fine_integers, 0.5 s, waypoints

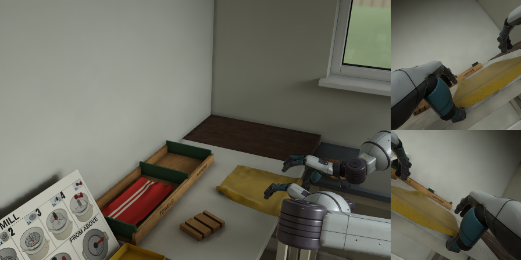R 733 -268 864, 70 6 -71, 71 6 71, 78, tips 21 9 153, 30 107 155, 6 108 154. L 722 -28 866, 70 -6 -71, -71 6 -71, 79, tips 21 -8 153, 30 -107 154, 6 -108 154. Base. Camera 339 1370 1803, 43 -81 -41, -88 -48 1
73267,-26844,86419,16934,18496,7650,7847,2128,854,15300,3006,10719,15471,579,10763,15435,72183,-2783,86639,-16920,18479,-7621,7881,2114,-835,15325,2965,-10724,15441,559,-10790,15444,0,0,0

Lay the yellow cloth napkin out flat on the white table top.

73003,-26875,88922,16929,18485,7648,7896,2144,817,15301,3001,10742,15470,584,10785,15438,72100,-2826,88848,-16914,18469,-7632,7894,2127,-800,15324,2960,-10747,15440,565,-10743,15446,-17,2,-1
